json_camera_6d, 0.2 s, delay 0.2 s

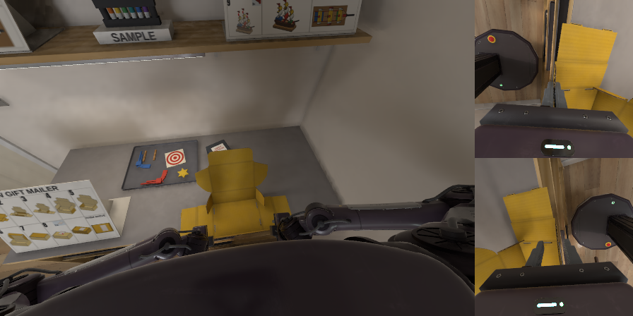R 158 286 643, -5 36 93, 6 93 -36, 40. L -134 340 655, -3 38 93, -14 -92 37, 2. Base. Head -9 54. Camera 1587, 0 -58 -81
{"right": {"position": [0.158, 0.286, 0.643], "rotation": [0.997, -0.042, 0.065, 0.063, 0.932, -0.358], "gripper": 0.040}, "left": {"position": [-0.134, 0.340, 0.655], "rotation": [-0.990, 0.116, -0.083, -0.138, -0.919, 0.369], "gripper": 0.002}, "base": [0.000, 0.000, 0.000], "head": [-0.150, 0.950]}

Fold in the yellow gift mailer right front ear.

{"right": {"position": [0.162, 0.291, 0.641], "rotation": [0.990, -0.118, 0.078, 0.138, 0.920, -0.366], "gripper": 0.040}, "left": {"position": [-0.134, 0.340, 0.656], "rotation": [-0.990, 0.116, -0.083, -0.138, -0.919, 0.368], "gripper": 0.000}, "base": [0.000, 0.000, 0.000], "head": [-0.151, 0.950]}
